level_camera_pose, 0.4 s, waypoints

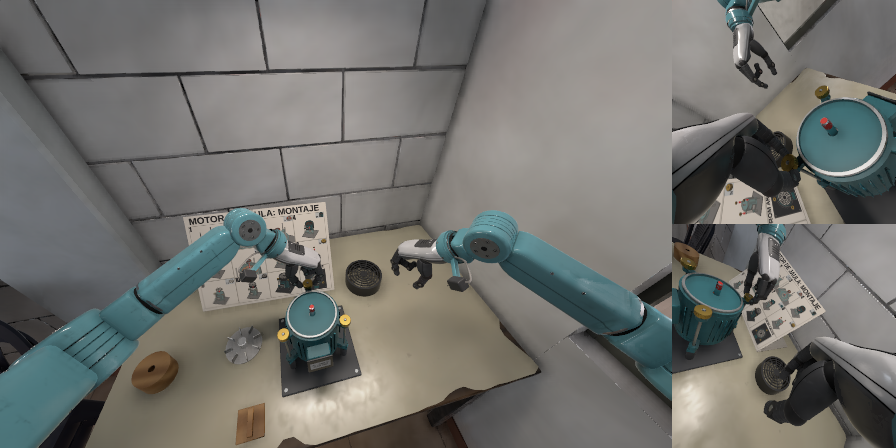R 172 446 341, -1 100 0, -69 0 73, 23, tips 15 20 124, 15 73 126, 6 43 74. L -74 477 349, 0 100 0, -97 0 -23, 11, tips 16 -30 123, 15 -67 125, 7 -45 70. Base. Camera 1432, 0 63 78, 100 0 0
R543611335499600500431500573023t500500500i500500500m500500500 L481619337500600500403500477011t500500500i500500500m500500500 B500500500

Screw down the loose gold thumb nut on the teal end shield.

L481619337500600500403500477000t499495499i502506499
